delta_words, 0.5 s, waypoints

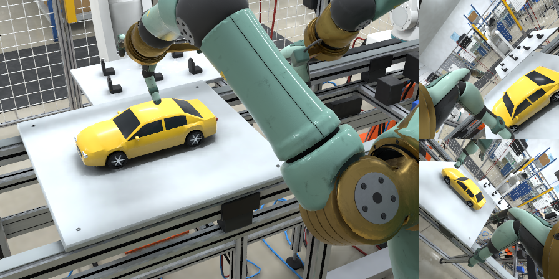R 128 422 750, 0 100 0, -45 0 89, 81, tips 13 -10 103, 18 89 104, 3 89 105. L -118 428 830, -9 97 24, 45 25 -86, 81, tips 13 28 92, 18 -106 95, 3 -107 94. Camera 627, 0 56 83, 100 0 0

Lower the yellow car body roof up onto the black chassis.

done
